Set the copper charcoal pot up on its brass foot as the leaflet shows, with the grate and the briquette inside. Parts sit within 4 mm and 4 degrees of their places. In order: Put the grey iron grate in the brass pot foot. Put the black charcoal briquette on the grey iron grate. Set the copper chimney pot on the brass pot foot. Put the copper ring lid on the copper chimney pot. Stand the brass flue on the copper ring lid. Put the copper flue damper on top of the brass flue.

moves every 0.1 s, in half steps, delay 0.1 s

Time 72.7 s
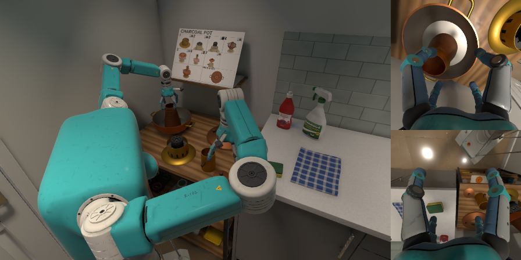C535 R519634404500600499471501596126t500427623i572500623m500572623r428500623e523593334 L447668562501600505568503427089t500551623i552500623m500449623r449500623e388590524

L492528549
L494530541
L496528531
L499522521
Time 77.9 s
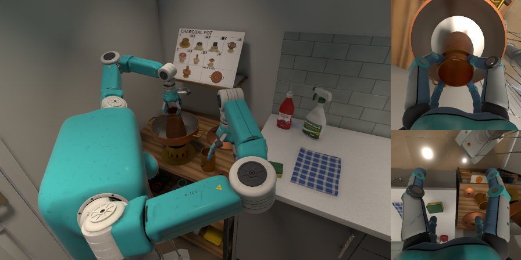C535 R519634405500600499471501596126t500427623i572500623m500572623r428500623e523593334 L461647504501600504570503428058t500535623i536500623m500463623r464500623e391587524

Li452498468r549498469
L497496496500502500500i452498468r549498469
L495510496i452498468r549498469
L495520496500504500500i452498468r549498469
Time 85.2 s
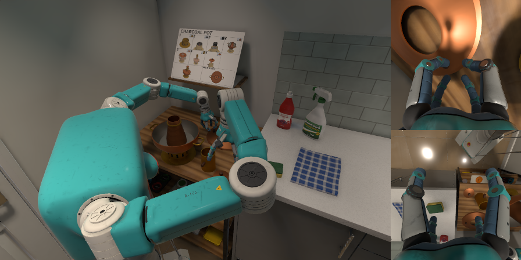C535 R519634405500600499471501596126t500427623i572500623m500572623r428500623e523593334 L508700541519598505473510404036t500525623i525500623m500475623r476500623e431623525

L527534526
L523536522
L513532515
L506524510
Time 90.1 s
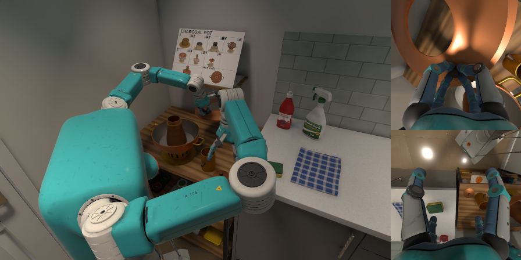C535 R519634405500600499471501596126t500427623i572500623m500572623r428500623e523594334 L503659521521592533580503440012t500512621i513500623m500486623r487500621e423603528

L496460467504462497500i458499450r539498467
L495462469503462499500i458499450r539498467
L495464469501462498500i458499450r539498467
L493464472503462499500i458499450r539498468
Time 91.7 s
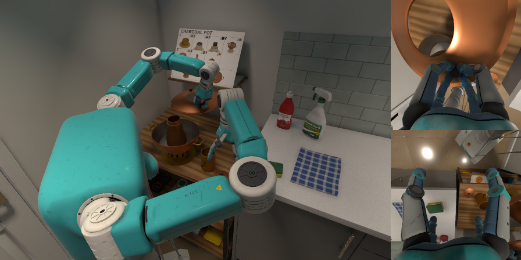C535 R519634405500600499471501596126t500427623i572500623m500572623r428500623e523593334 L497637502479592533588502548012t500512621i513500623m500486623r487500621e442582515

L476490484504462502500i458499448m501543456r538498470e498486495
L472496484504462502500i458499448m501543456r538498470e494482495
L469500485502462501500i458499448m501543456r538498470e489486499
L467506486502462501500i458499447m501543456r538498470
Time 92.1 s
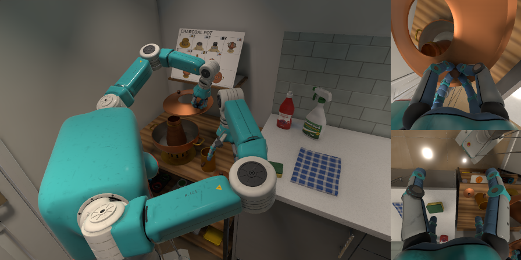C535 R519634405500600499471501596126t500427623i572500623m500572623r428500623e523593334 L492636498470592526570502571012t500512621i513500623m500486623r486500621e442578514

L464514487502462501500i458499447m501543456r538498470
L461520488502466501500i458499447m501543455r538498470
L463522489501470503500i458499447m501543456r538498471
L469526492501476503500i458499447m501543456r538497471
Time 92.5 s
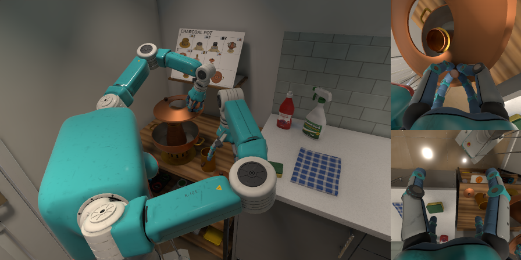C535 R519634405500600499471501596126t500427623i572500623m500572623r428500623e523593334 L484640496465592517548502588012t500512621i513500623m500486623r486500621e438578516

L475528492501482503500i458499446m501543455r538497471
L487516496504490502500i458499446m501543455r538497471
L495500497t500472476i458499446m501543455r538497471
L499492497501500503500i458499446m501543455r538497471
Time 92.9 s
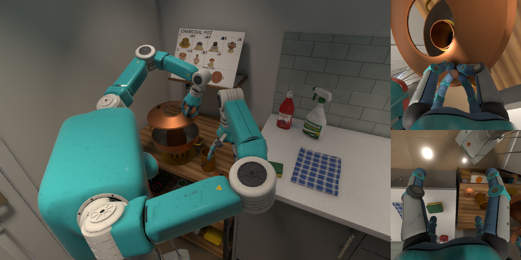C535 R519634405500600499471501596126t500427623i572500623m500572623r428500623e523593334 L479646494463592512535502593012t500512621i513500623m500486623r486500621e435581518

Li458499445m501543455r538497471
L498498499i458499445m501543455r538497471
L501512498498500504500i458499445m501543455r538497471
L503528495494500504500i458499445m501543455r538497472
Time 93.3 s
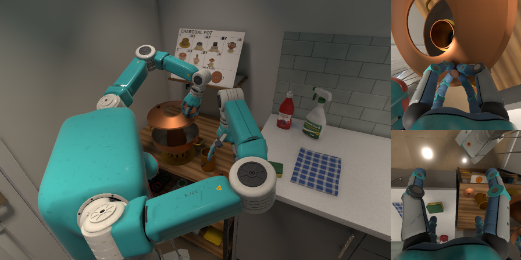C535 R519634405500600499471501596126t500427623i572500623m500572623r428500623e523593334 L479646494463592512535502594012t500512621i513500623m500486623r486500621e435581518

L503540495494502504500i458499445m501543455r538497472
L499546497495502502500i458499445m501543455r538497472
L496548498i458499445m501543455r538497472
L496548500499500502500i458499444m501543454r538497471
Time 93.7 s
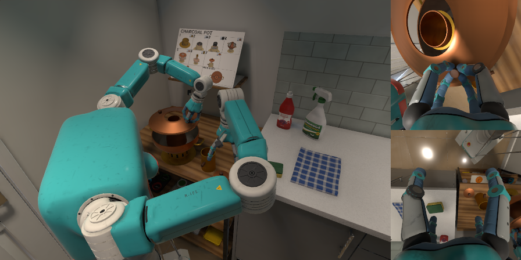C535 R519634405500600499471501596126t500427623i572500623m500572623r428500623e523593334 L480655493462592507536508593012t500512621i513500623m500486623r486500621e437585519

L497546501i458499444m501543455r538497472e513516500
L498542499i458499444m501543455r538497472e514514498
L496534498i458499444m501543455r537497472e512514499
L496528498i458499444m501543455r537497472e509514500
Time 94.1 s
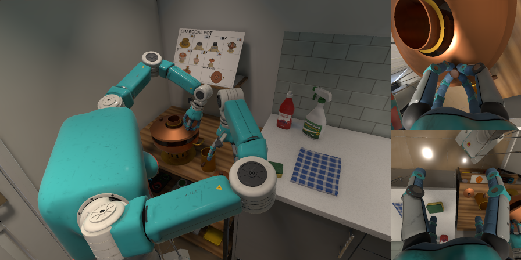C535 R519634405500600499471501596126t500427623i572500623m500572623r428500623e523593334 L480666494462592506536508593012t500512621i513500623m500486623r486500621e440589519

L499520497i458499444m501543455r537497472e506512501
L497512496i458499443m501543454r537497472e504506500
L498502499i458499443m501543454r537497472e503500499
L498496499i458499444m501543455r537497473e503500499
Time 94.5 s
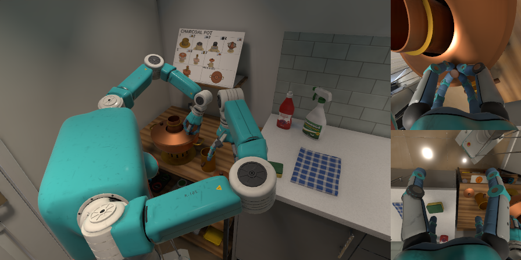C535 R519634405500600499471501596126t500427623i572500623m500572623r428500623e523593334 L479672493462592506536509593012t500512621i513500623m500486623r486500621e441592520

Li458498444m501543455r537497473e503500499
Li458498444m501543454r537497473
Lt501472477i458498444m501543454r537497473
Li458498443m501543454r537497473
L498496499i458498443m501543454r537497473
Li458498443m501543454r537497473
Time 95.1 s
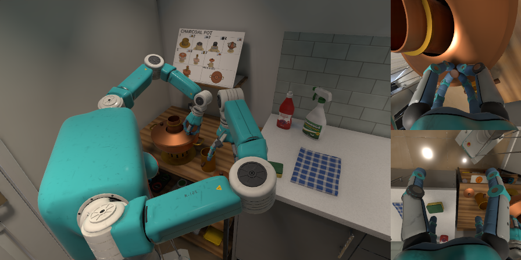C535 R519634405500600499471501596126t500427623i572500623m500572623r428500623e523593334 L479672493462592507536508593012t500512621i513500623m500486623r486500621e441592520

Li458498443m501543454r537497474
Li458498443m501543454r537497474
Li458498443m501543454r537497474
Li458498443m501543454r537497474
L496498498500500500500t500484490i470498476m501528481r521498490
L496496498t500499500i499500500m500501500r501500500
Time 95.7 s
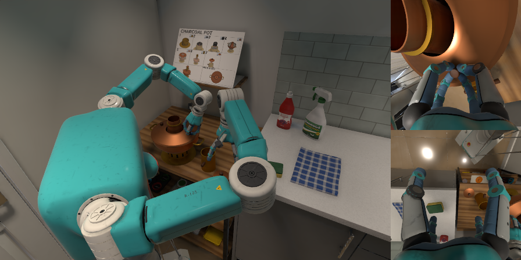C535 R519634405500600499471501596126t500427623i572500623m500572623r428500623e523593334 L479672493462592507536508593012t500512621i513500623m500486623r486500621e441592520

L498494499t500501500i501500500m500499500r499500500
Lt500502500i502500500m500498500r498500500
L498490499t500503499i502500499m500498499r497500500
L498480499t500508500i509500499m500492499r492500501
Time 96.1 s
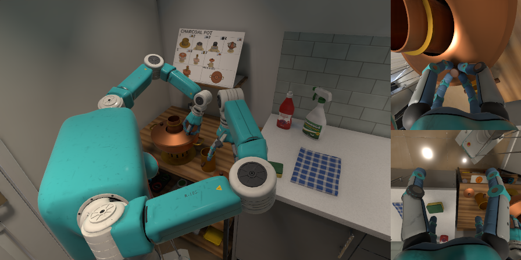C535 R519634404500600499471501596126t500427623i572500623m500572623r428500623e523593334 L479672493462592506536508593018t500515622i516500624m500483624r484500622e441592520

L498470499t500513501i514500499m500488500r485500501
L498464499i512500500r489500501
L498468499i507500500r494500501
Li502500500r499500500
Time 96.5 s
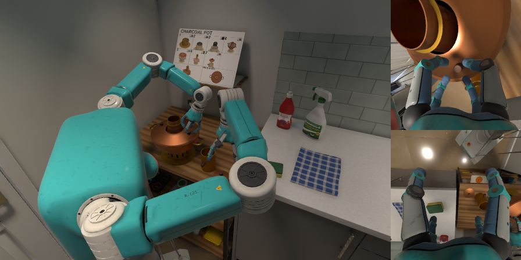C535 R519634404500600499471501596126t500427623i572500623m500572623r428500623e523593334 L479666493462592506536508593041t500527623i528500623m500473623r472500623e440590520

Lt500501500
hold
hold
L508492493498506499500t500509500i508500500m500492500r492500500
L518488486496512498500t500517500i516500500m500484500r483500500
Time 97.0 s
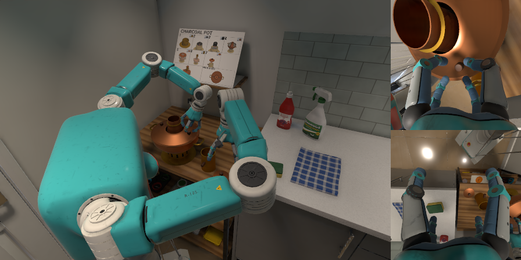C535 R519634405500600499471501596126t500427623i572500623m500572623r428500623e523593334 L480665493462592507536508593044t500529623i529500623m500471623r472500623e439589520

L522494482495516497500t500523500i524500500m500477500r476500500
L522504482495520497500t500520500i522500500m500478500r478500500
L523508480493526497500t500513500
L526506479491530496500i507500499m500493499
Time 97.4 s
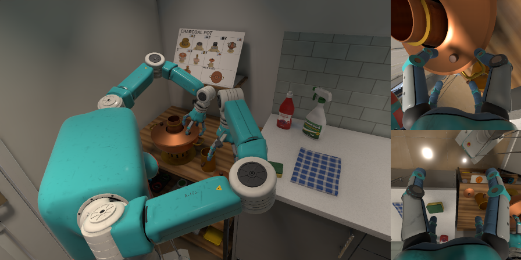C535 R519634405500600499471501596126t500427623i572500623m500572623r428500623e523593334 L485666489464593508549511587092t500553623i552500624m500448624r448500624e443590518

L526506479491530496500
L523506480491530496500e521502488
L519506483491530496500
L518504484493528497500
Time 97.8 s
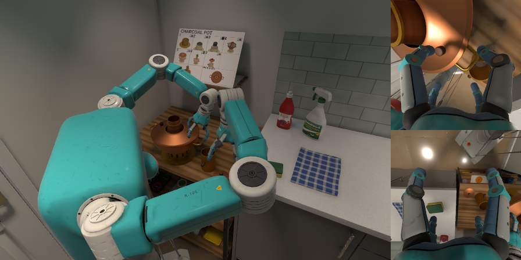C535 R519634405500600499471501596126t500427623i572500623m500572623r428500623e523593334 L491668485469595509567515572100t500557623i557500623m500444623r444500623e448591515

L516506485493528497500
L518508486493528497500
L519508483495530497500
L520508481495532496500
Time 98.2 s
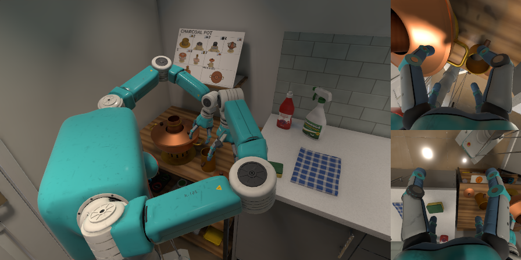C535 R519634405500600499471501596126t500427623i572500623m500572623r428500623e523593334 L495670482473596510582517555100t500557623i557500623m500444623r444500623e452593514

L521508479494534495500
L521510479493534497500
L521512479495534497500
L522514477495536497500
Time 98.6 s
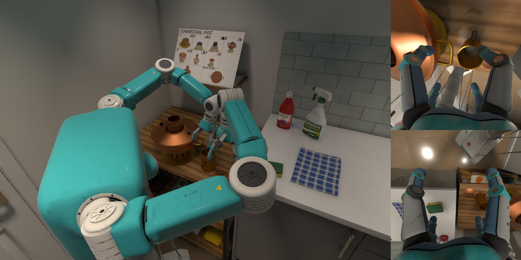C535 R519634405500600499471501596126t500427623i572500623m500572623r428500623e523593334 L500673477478597512593517532100t500557623i557500623m500444623r444500623e456595511

L521516475495534497500
L518518476495530496500
L515522483497524496500
L508522488499518497500
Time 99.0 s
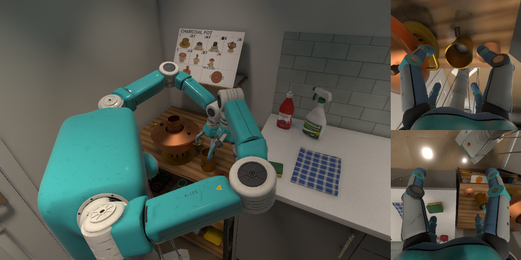C535 R519634404500600499471501596126t500427623i572500623m500572623r428500623e523593334 L505677472483598513598516508100t500557623i557500623m500444623r444500623e460598508

L503514495498510499500
hold
hold
hold
L493520505
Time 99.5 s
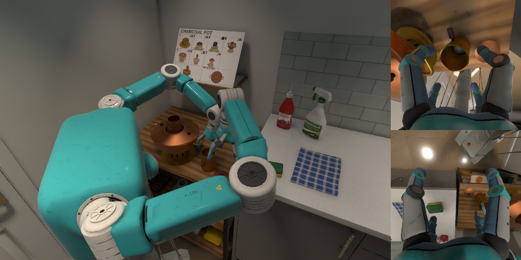C535 R519634405500600499471501596126t500427623i572500623m500572623r428500623e523593334 L506680471485598513599515502100t500557623i557500623m500444623r444500623e462600507

L489542510
L487554509
L492552507e506524496
L493542505
